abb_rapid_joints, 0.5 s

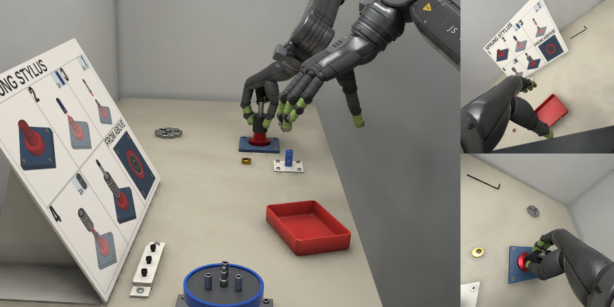R joints 85 36 -108 101 46 -84 115, 506 -201 63, 0 0 -100, 77 -64 0, 23, tips 23 28 124, 23 66 125, 5 65 125, -10 43 56, -22 42 51. L joints 46 39 -38 117 36 -97 46, 479 193 174, 0 0 -100, -100 0 0, 96, tips 15 12 123, 21 -106 124, 4 -106 125, -13 -107 122, -28 -104 102. Torso joints 366. Base. Camera 730 1066 427, -12 -94 -33, -99 11 3
T_ROB_R: MoveAbsJ [84.6,36.0,-107.9,100.7,45.5,-83.5,115.1], vmax, fine, tool0;
T_ROB_R: g_MoveTo 22.5;
T_ROB_R: Set_thumb [23.4,27.8,124.2];
T_ROB_R: Set_index [23.2,66.0,125.3];
T_ROB_R: Set_middle [4.7,64.7,124.5];
T_ROB_R: Set_ring [-10.1,43.0,55.7];
T_ROB_R: Set_little [-21.9,41.7,50.8];
T_ROB_L: MoveAbsJ [45.9,38.7,-38.4,117.1,35.6,-96.6,46.2], vmax, fine, tool0;
T_ROB_L: g_MoveTo 96.0;
T_ROB_L: Set_thumb [15.0,12.0,123.1];
T_ROB_L: Set_index [21.1,-105.6,124.2];
T_ROB_L: Set_middle [4.0,-106.2,125.3];
T_ROB_L: Set_ring [-12.6,-106.9,121.5];
T_ROB_L: Set_little [-28.1,-104.4,102.2];
Set_torso [366.3];
Set_base [0.0,0.0,0.0];

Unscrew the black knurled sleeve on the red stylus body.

T_ROB_R: MoveAbsJ [85.9,43.3,-110.1,105.6,40.0,-67.6,96.5], vmax, fine, tool0;
T_ROB_R: g_MoveTo 8.6;
T_ROB_R: Set_thumb [13.6,68.6,103.3];
T_ROB_R: Set_index [20.4,43.0,116.3];
T_ROB_R: Set_middle [5.0,48.1,116.6];
T_ROB_R: Set_ring [-10.2,43.2,55.5];
T_ROB_R: Set_little [-21.5,41.7,50.7];
T_ROB_L: MoveAbsJ [45.9,38.6,-38.5,117.2,35.5,-96.7,46.3], vmax, fine, tool0;
